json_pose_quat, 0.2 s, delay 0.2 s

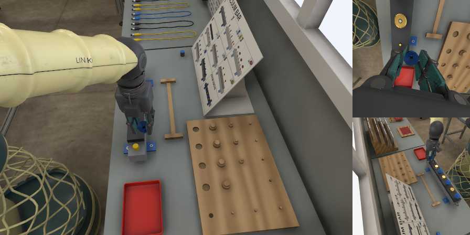R 597 -313 140, 1 -1 -100, 79 -62 1, 30. Camera 485 -692 668, 31 52 -80, 84 -54 -3
{"arm": {"position": [0.597, -0.313, 0.140], "rotation": [0.005, 0.899, 0.438, 0.003], "gripper": 0.030}}

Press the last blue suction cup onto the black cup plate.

{"arm": {"position": [0.575, -0.283, 0.122], "rotation": [0.002, 0.897, 0.442, 0.001], "gripper": 0.000}}
